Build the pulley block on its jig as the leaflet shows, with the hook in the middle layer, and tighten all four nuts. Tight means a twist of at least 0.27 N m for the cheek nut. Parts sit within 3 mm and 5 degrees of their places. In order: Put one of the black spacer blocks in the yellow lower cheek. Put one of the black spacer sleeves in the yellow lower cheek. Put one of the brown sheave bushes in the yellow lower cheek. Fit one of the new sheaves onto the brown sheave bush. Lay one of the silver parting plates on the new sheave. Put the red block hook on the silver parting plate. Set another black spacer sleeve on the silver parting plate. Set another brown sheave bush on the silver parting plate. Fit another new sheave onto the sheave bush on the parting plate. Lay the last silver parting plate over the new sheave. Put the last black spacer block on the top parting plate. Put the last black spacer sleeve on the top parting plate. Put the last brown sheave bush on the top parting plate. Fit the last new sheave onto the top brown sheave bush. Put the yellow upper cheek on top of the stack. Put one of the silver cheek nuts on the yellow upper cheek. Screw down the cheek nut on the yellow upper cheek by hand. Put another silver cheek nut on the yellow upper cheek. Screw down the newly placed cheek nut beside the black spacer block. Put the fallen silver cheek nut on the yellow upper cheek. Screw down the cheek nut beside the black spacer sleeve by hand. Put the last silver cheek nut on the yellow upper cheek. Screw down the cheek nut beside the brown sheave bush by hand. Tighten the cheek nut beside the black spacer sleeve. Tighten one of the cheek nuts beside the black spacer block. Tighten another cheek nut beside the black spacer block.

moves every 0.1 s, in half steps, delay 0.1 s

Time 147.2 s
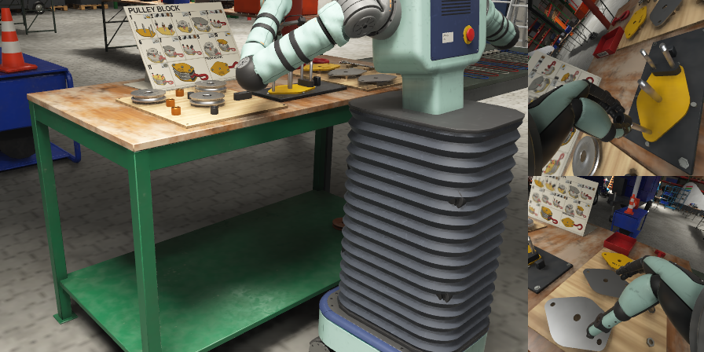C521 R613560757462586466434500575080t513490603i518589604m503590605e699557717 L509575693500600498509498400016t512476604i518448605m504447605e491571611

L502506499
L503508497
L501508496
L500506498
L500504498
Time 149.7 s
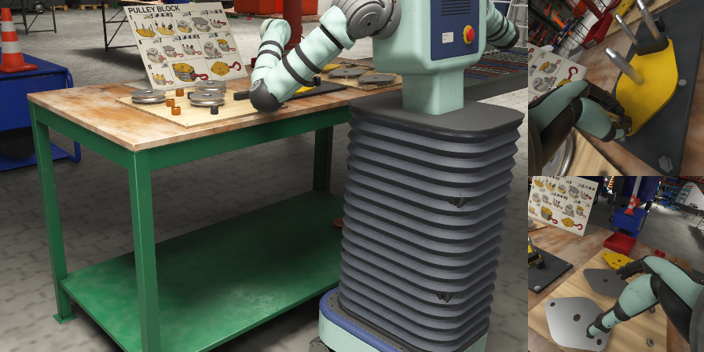C521 R613560757462586466434500575080t513490603i518589604m503590605e699557717 L509595693500600498509498400018t513477604i518447605m504446605e499583605

L500442500t500503500i500497500m500497500
L498420500t500508500i500490500m500491500e473460529
L493408496t500511500i500487500m500488500e466448529
L466420478t500508500e461450501
L438442459500500500500e466462471
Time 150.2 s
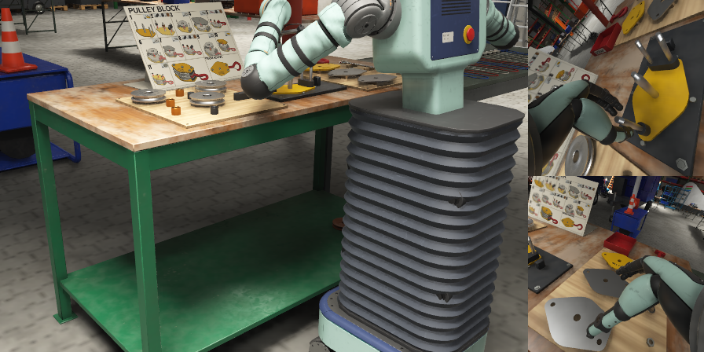C521 R613560757462586466434500575080t513490603i518589604m503590605e699557717 L508576693500600499509499400037t513486604i518436606m504436605e491571610

L419466450e478478454
L410488446e488490446
L408498446e494498447
L408500446e496500454
L409500448e498496463
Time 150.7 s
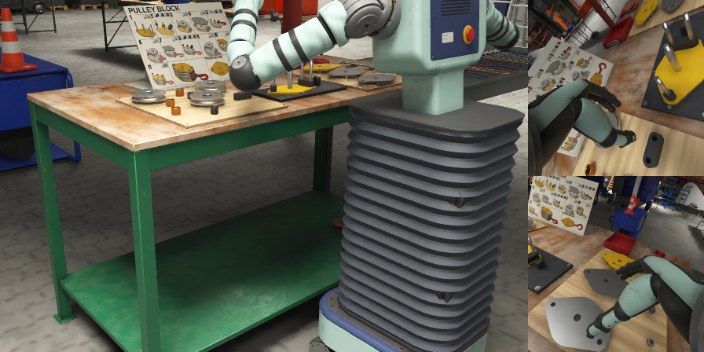C521 R613560756462586466434500575080t513490603i518589604m503590605e699557717 L487570681500600499509499400043t512489604i518433605m504433605e487568598

L409500450e497494469
L408500448e497492477
L408502448e496492483
L408504448e494488488
L409506448e493488494
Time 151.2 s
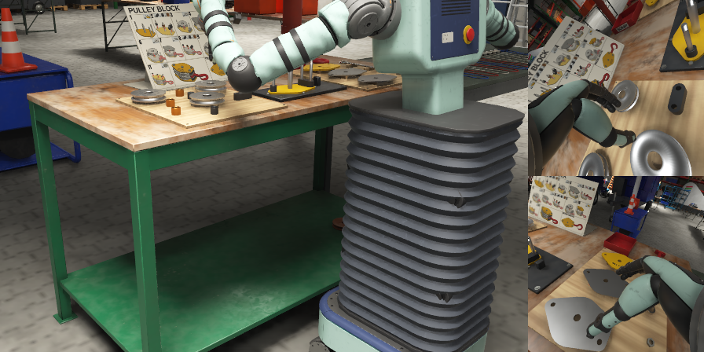C521 R613560756462586466434500575080t513490603i518589604m503590605e699557717 L458571666501600499509499400043t513489604i518433605m504433605e486566589

L411510450e494486501
L413516451e492486508
L419528452497498503500e493490513
L426542456e496496516
L448548469
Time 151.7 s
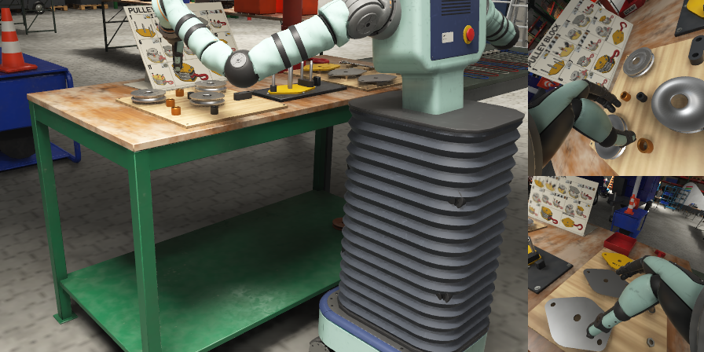C521 R613560756462586466434500575080t513490603i518589604m503590605e699557717 L436576653501600499509499400043t513489604i518433605m504433605e485563589

L473548483
L491528494
L500508498
hold
hold
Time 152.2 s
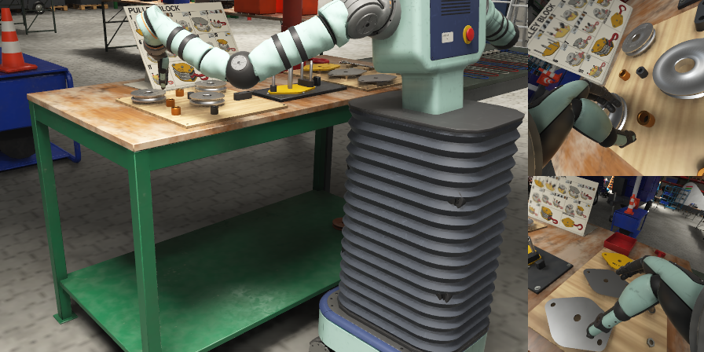C521 R613560756462586466434500575080t513490603i518589604m503590605e699557717 L428586649500600498510498400043t513489604i518433605m504433605e486565591

hold
hold
L502496500
hold
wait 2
L512510501
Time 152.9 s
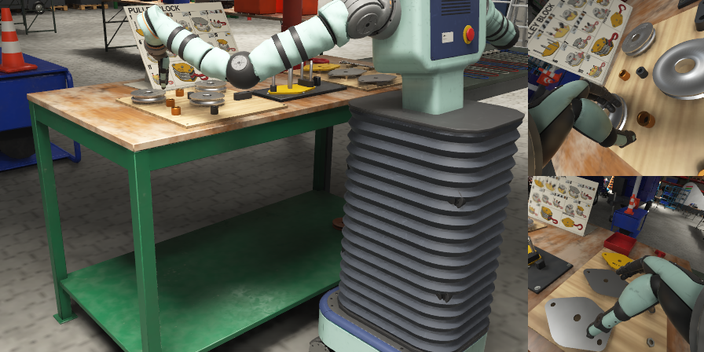C521 R613560756462586466434500575080t513490603i518589604m503590605e699557717 L428586649500600498510498401043t513489604i518433605m504433605e485565591

L522524503
L520534503
L516544500
L511540498
L504528501
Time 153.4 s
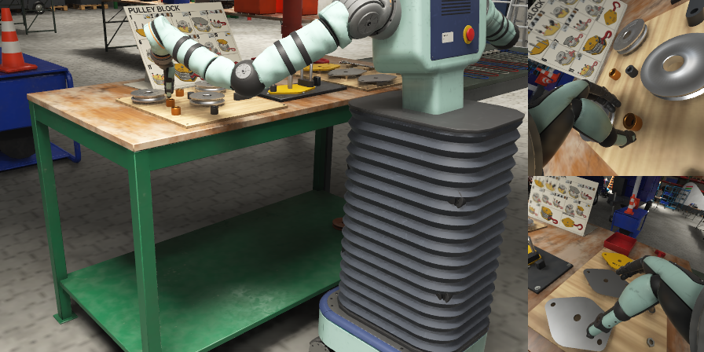C521 R613560756462586466434500575080t513490603i518589604m503590605e699557717 L432594650499600498510498401043t513489604i518433605m504433605e489570589

L500514500
hold
hold
Lt500497500i500503500m500503500
Lt500491500i500509500m500508500
Lt500488500i500512500m500512500
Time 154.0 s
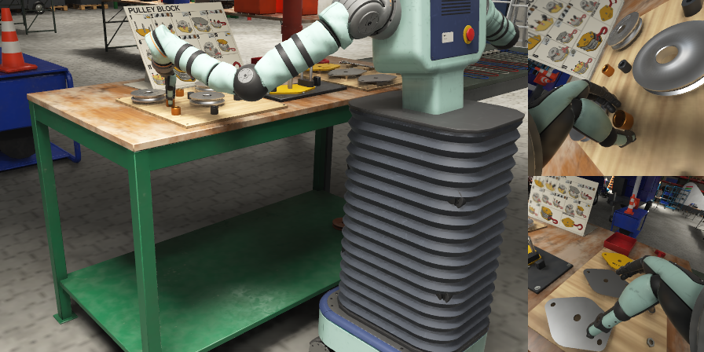C521 R613560756462586466434500575080t513490603i518589604m503590605e699557717 L432598650500600498510498401041t513488604i518434605m504434605e490572590

Lt500489500i500512500m500512500
Lt500498500i500502500m500501500
Lt501494498i500504498m500501499
Lt501489497i500507498m500502499
Lt501487497i499509498m500504499
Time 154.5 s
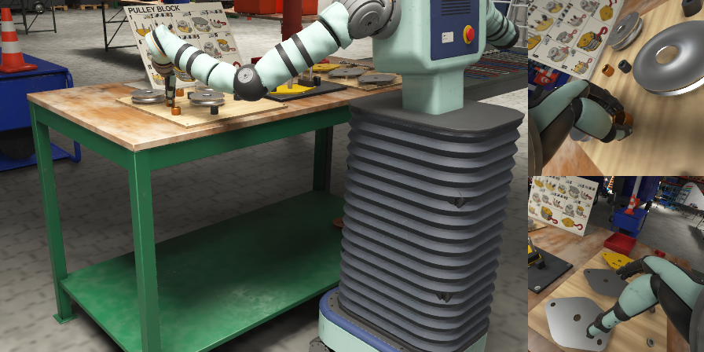C521 R613560756462586466434500575080t513490603i518589604m503590605e699557717 L432598650500600498510498401021t513477604i518444605m504444605e490572590

Li499509498
Lt501488497i499510497m500504499
L500494498
L500492498m500504499
L502488499
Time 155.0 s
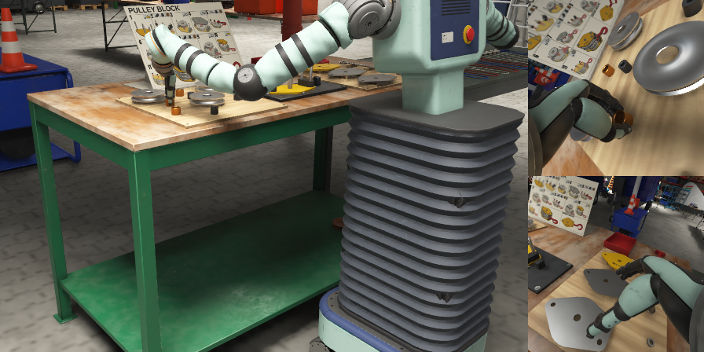C521 R613560756462586466434500575080t513490603i518589604m503590605e699557717 L432597650500600498510498401019t513477604i517445605m503445605e490572590

L502474499
L504456501
L509432504
L516414510e481470504
L534412520e485474505
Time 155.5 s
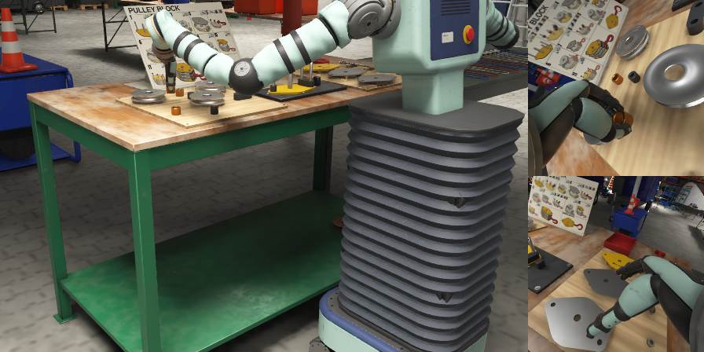C521 R613560756462586466434500575080t513490603i518589604m503590605e699557717 L434583652499600498510498401019t513477604i517445605m503445605e487567589

L555420529
L571438537
L582458544
L587476549e502506511
L588486554e504512519
